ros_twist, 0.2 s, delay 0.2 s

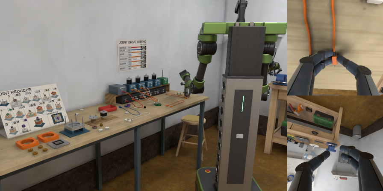R 494 -495 1091, 69 -41 -60, 33 91 -23, 24, tips 0 -21 145, 12 20 147, -12 20 146. L 605 279 836, -3 -3 -100, 75 -66 0, 8, tips 0 12 143, 12 -13 145, -12 -13 146. Base. Camera -1920 599 1443, 97 5 -24, 5 -100 0

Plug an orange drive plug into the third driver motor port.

right_twist: {linear: {x: 0.000, y: 0.000, z: 0.000}, angular: {x: 0.00, y: 0.00, z: 0.00}}
right_gripper: {position: 0.025}
right_thumb: {thumb_x: 0.000, thumb_y: 0.000, thumb_z: 0.000}
right_index: {index_x: 0.000, index_y: 0.000, index_z: 0.000}
right_middle: {middle_x: 0.000, middle_y: 0.000, middle_z: 0.000}
left_twist: {linear: {x: 0.001, y: -0.001, z: 0.127}, angular: {x: -0.04, y: -0.04, z: 0.05}}
left_gripper: {position: 0.000}
left_thumb: {thumb_x: 0.000, thumb_y: 0.000, thumb_z: 0.000}
left_index: {index_x: 0.000, index_y: 0.000, index_z: 0.000}
left_middle: {middle_x: 0.000, middle_y: 0.000, middle_z: 0.000}
cmd_vel: {linear: {x: 0.000, y: 0.000}, angular: {z: 0.00}}
